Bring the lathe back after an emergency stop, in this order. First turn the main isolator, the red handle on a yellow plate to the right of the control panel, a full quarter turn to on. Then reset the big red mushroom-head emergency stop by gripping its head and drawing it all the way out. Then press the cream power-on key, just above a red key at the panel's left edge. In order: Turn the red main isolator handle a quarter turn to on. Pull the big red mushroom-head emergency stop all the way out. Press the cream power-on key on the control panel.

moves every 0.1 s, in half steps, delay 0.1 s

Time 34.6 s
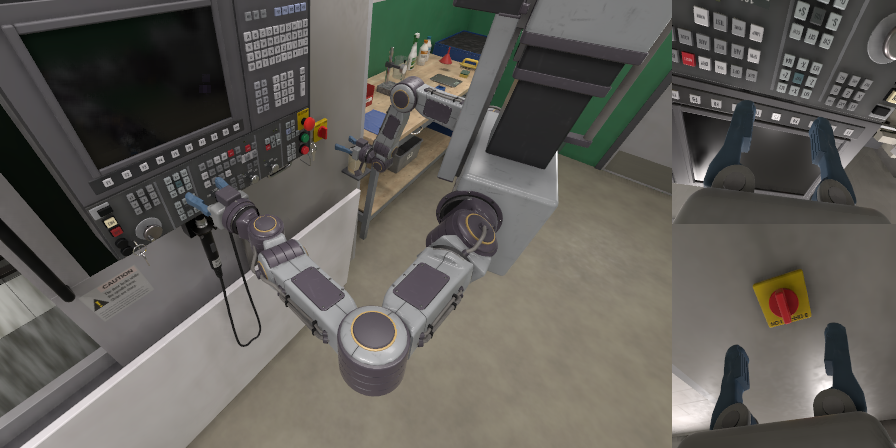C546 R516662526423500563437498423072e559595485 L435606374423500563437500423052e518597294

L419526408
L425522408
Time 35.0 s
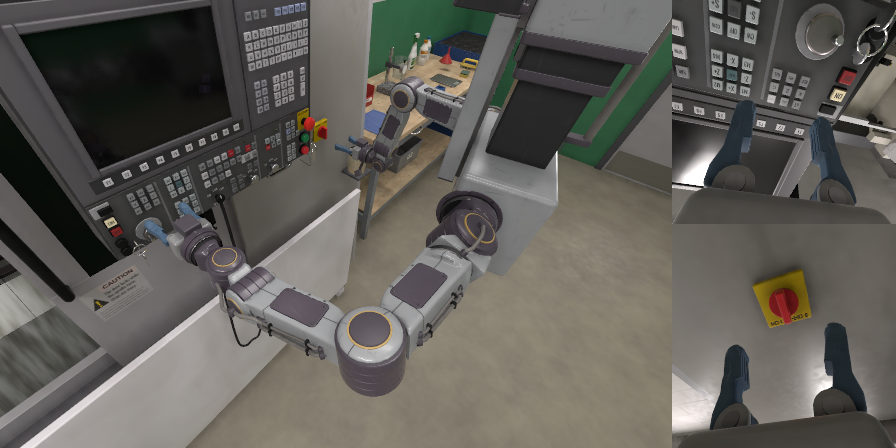C546 R516662526423500563437498423072e559595485 L422610358423500563437500423052e517597295

L452512431
L464508449
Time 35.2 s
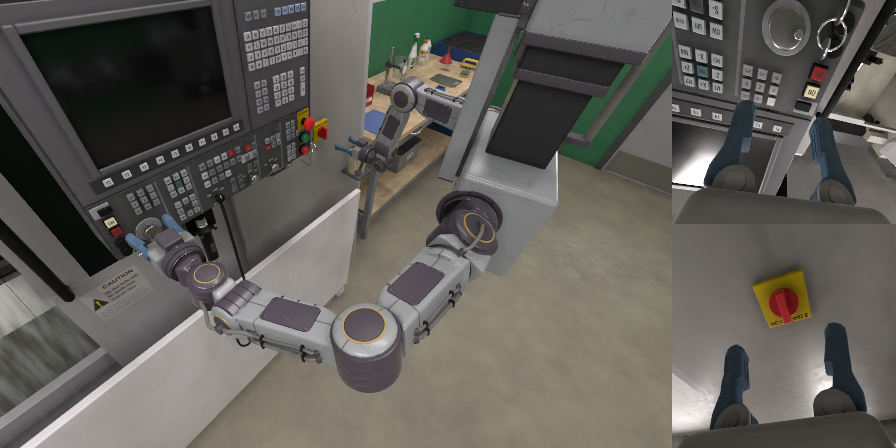C546 R516662526423500563437498423072e559595485 L417611352423500563437500423052e516597296

L474504464
L486502482
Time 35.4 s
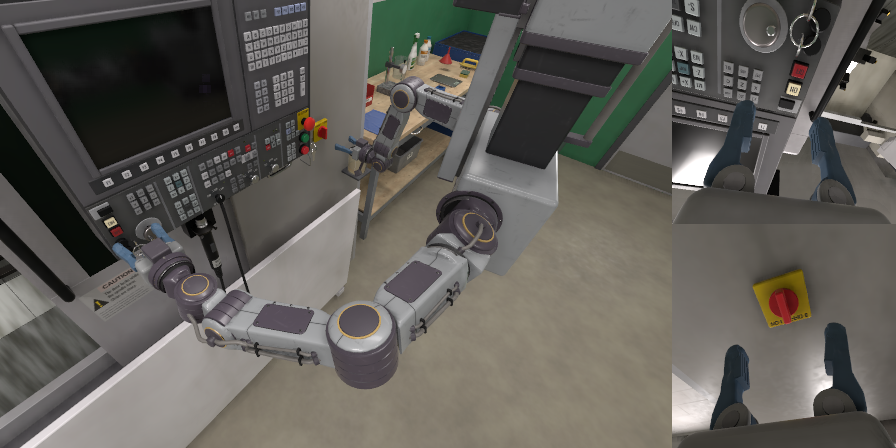C546 R516662526423500563437498423072e559595485 L415612348423500563437500423052e515597297

L494500490
hold
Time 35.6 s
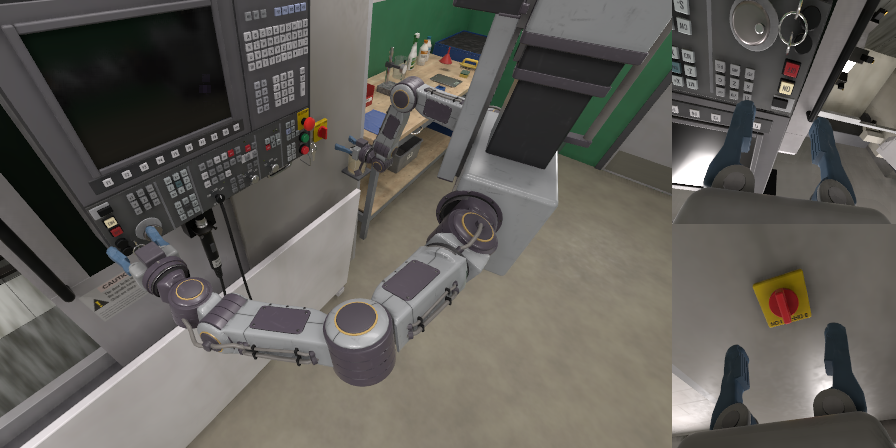C546 R516662526423500563437498423072e559595485 L414612347423500563437500423052e514597298

hold
hold
hold
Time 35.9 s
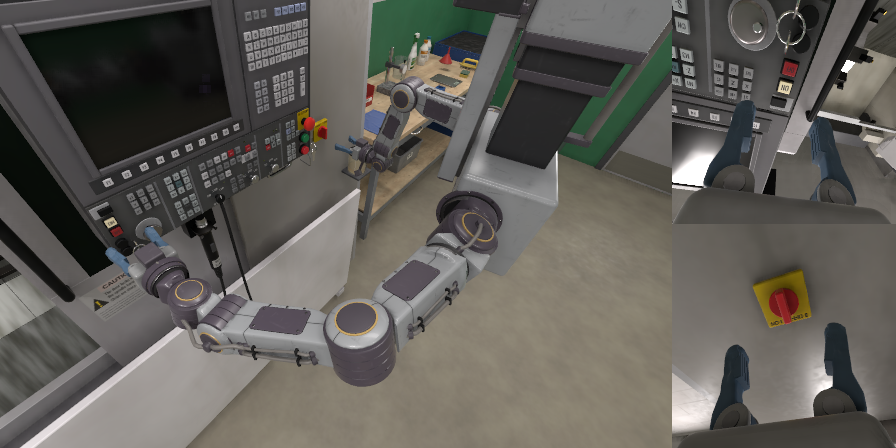C546 R516662526423500563437498423072e559595485 L414612347422500563437500422052e515597298

hold
hold
L498500499
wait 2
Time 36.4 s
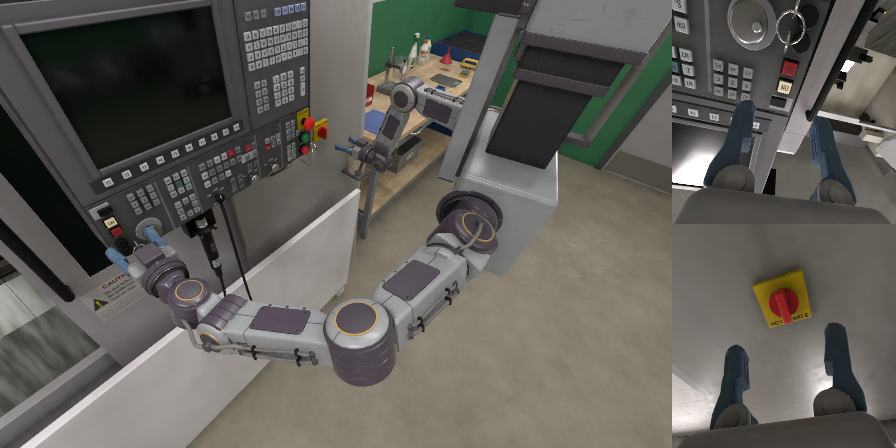C546 R516662526423500563437498423072e559595485 L414612347422500563437500422052e514597298

L500500500
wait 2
L490500508500500500460
L477500517500500500460
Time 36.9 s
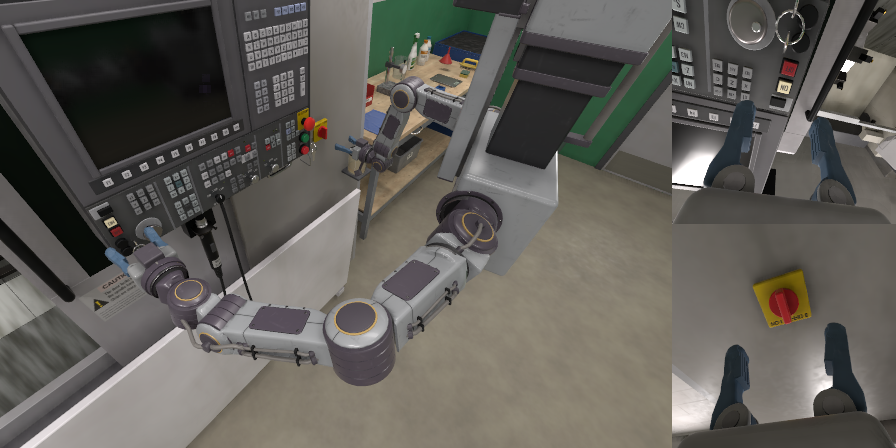C546 R516662526423500563437498423072e559595485 L414612347422500563437500422052e514597298

R500500500 L464500528500500500460
L456502532500500500460
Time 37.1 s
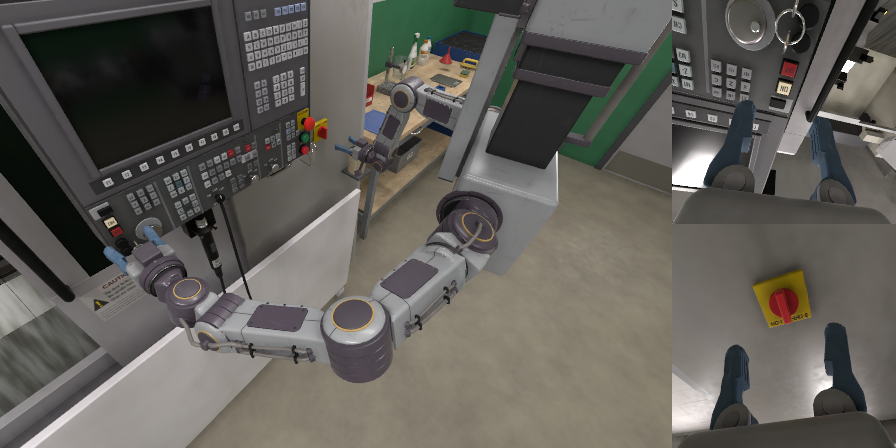C546 R516662526423500563437498423072e559595485 L412612348422500563437500422048e511597301

L455502538502500501460
L457502538502498501464
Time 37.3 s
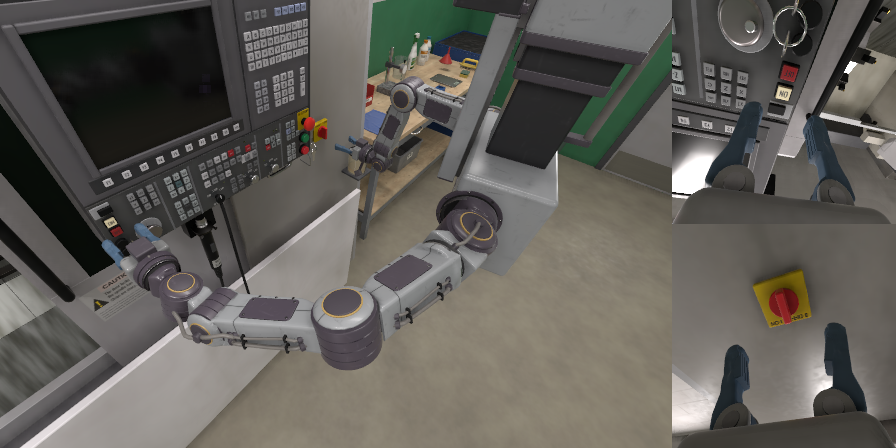C546 R516662526423500563437498423072e559595485 L408612351423500563437500423031e507598306

L462502533
L468502527
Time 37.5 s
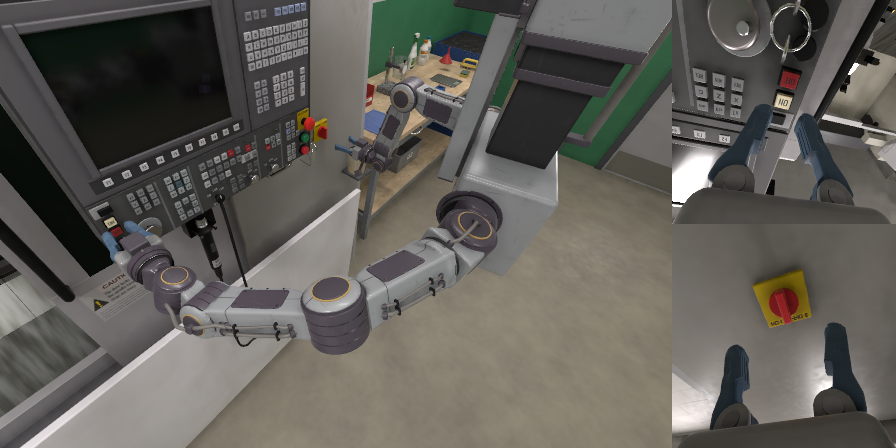C546 R516662526423500563437498423072e559595485 L404612354422499563437500422013e504599311

L477502517
L484500512
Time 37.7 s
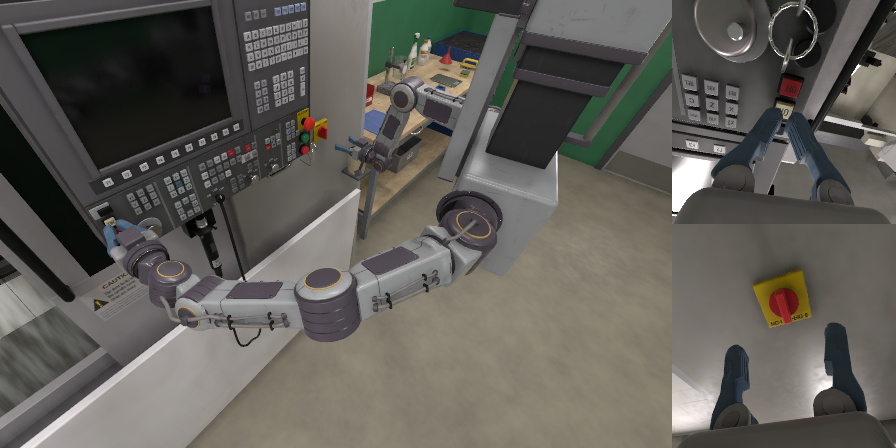C546 R516662526423500563437498423072e559595485 L401612357422499563437500422000e503600314

L490500508
L492500506
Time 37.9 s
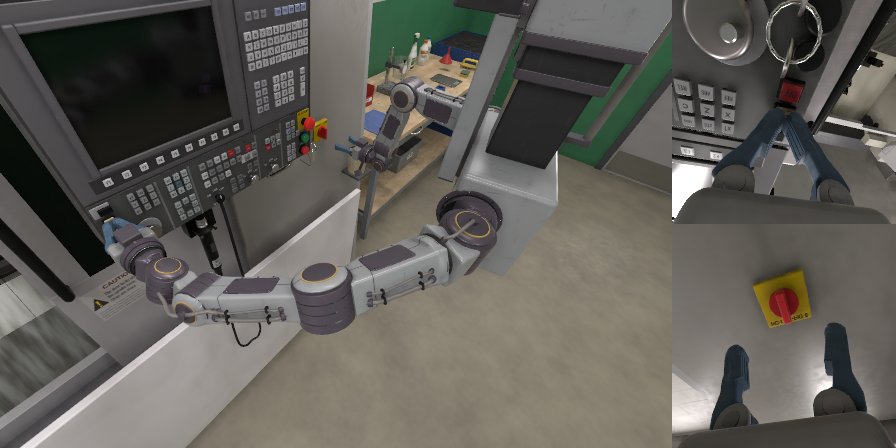C546 R516662526423500563437498423072e559595485 L400612358422499563437500422000e502600316

L495502505
hold
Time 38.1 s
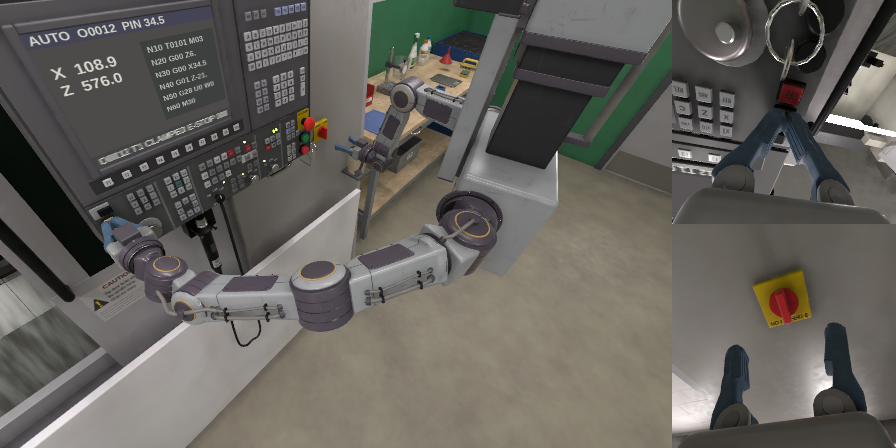C546 R516662526423500563437498423072e559595485 L400612358422499563437500422000e501600316

hold
hold
